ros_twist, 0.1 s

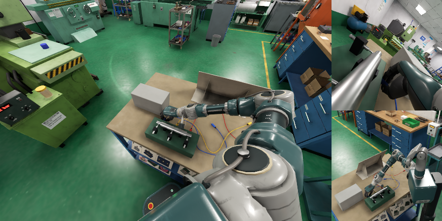R 485 -247 48, 25 19 -95, 77 56 31, 9, tips 16 35 124, 23 60 125, 6 58 125, -10 43 56, -22 41 51. Base. Head -30 52. Camera 118 -43 686, 53 -30 -79, -50 -87 0

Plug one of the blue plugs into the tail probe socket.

twist: {linear: {x: -0.005, y: 0.006, z: 0.002}, angular: {x: 0.00, y: 0.00, z: 0.00}}
gripper: {position: 0.000}
thumb: {thumb_x: 0.000, thumb_y: 0.000, thumb_z: 0.000}
index: {index_x: 0.000, index_y: 0.000, index_z: 0.000}
middle: {middle_x: 0.000, middle_y: 0.000, middle_z: 0.000}
ring: {ring_x: 0.000, ring_y: 0.000, ring_z: 0.000}
little: {little_x: 0.000, little_y: 0.000, little_z: 0.000}
cmd_vel: {linear: {x: 0.000, y: 0.000}, angular: {z: 0.00}}
head: {pan: 0.00, tilt: 0.00}
